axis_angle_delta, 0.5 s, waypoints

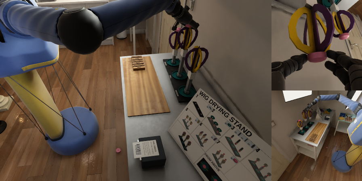R 991 -398 1221, 77 35 -53, -29 94 19, 43, tips 0 -33 177, 15 32 178, -15 32 178. Base. Camera 335 -1175 1556, 25 69 -68, 93 -37 -2

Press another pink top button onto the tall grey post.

position: 0.0 0.0 0.0; gripper: 1.5; thumb: 0.0 2.5 -0.9; index: 0.0 -2.0 -0.6; middle: 0.0 -1.9 -0.6
base: 0.0 0.0 0.0
